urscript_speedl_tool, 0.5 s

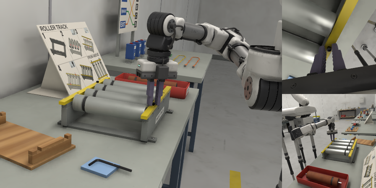R 62 276 927, 0 100 1, 93 0 37, 14. Base. Camera 377, 2 27 96, 100 -9 0

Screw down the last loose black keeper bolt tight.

speedl(in_tool([0.000, 0.001, 0.000, -0.01, 0.00, -2.09]), a=5)
rq_move(222)
set_base([0.000, 0.000, 0.000])
